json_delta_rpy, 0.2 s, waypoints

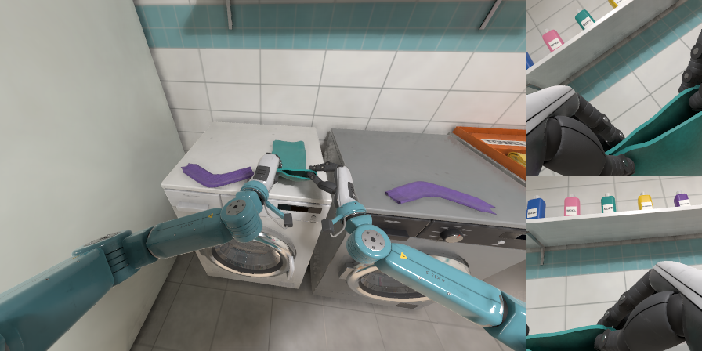R 603 -72 112, 70 67 -26, 61 -36 70, 0, tips 14 36 126, 21 51 126, 3 50 126. L 606 33 103, 77 -18 -61, -62 1 -79, 3, tips 15 -35 125, 22 -53 126, 3 -53 127. Base. Head 9 40. Camera 192 12 427, 76 11 -65, 15 -99 0

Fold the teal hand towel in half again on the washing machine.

{"right": {"position": {"x": 7.6, "y": 1.0, "z": 13.0}, "rotation": {"roll": -2.4, "pitch": 2.7, "yaw": 0.7}, "thumb": {"thumb_x": 2.1, "thumb_y": 18.2, "thumb_z": -5.8}, "index": {"index_x": -0.5, "index_y": -10.4, "index_z": -3.8}, "middle": {"middle_x": 0.9, "middle_y": -6.7, "middle_z": -3.5}}, "left": {"position": {"x": 7.2, "y": -0.5, "z": 16.0}, "rotation": {"roll": 0.1, "pitch": 2.5, "yaw": 0.0}, "grip": 0.00, "thumb": {"thumb_x": 2.1, "thumb_y": -22.7, "thumb_z": -8.1}, "index": {"index_x": -2.1, "index_y": 13.8, "index_z": -6.0}, "middle": {"middle_x": 1.4, "middle_y": 9.6, "middle_z": -4.9}}, "base": {"forward": 0.2, "left": 0.1, "turn_left": 0.0}, "head": {"pan": -0.1, "tilt": 0.0}}
